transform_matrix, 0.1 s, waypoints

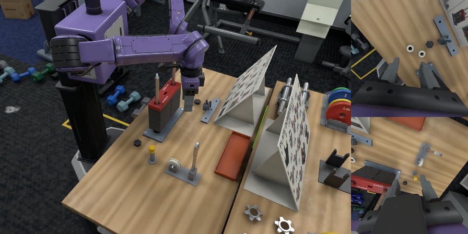R 510 -306 1046, 0 0 -100, 27 -96 0, 52. L 423 101 917, 15 9 -98, 52 -86 0, 50. Base. Camera 589 -991 1631, -12 71 -69, 98 21 5
right matrix: 0.963 0.269 -0.002 0.510 0.269 -0.963 0.000 -0.306 -0.002 0.000 -1.000 1.046; gripper: 0.052
left matrix: 0.844 0.516 0.149 0.423 0.508 -0.857 0.088 0.101 0.173 0.001 -0.985 0.917; gripper: 0.050
base: 0.000 0.000 0.000

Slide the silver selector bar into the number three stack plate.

right matrix: 0.999 -0.032 0.001 0.544 -0.032 -0.999 -0.001 -0.361 0.001 0.001 -1.000 1.019
left matrix: 0.844 0.516 0.149 0.423 0.508 -0.857 0.088 0.101 0.173 0.002 -0.985 0.917
base: -0.001 0.000 0.000
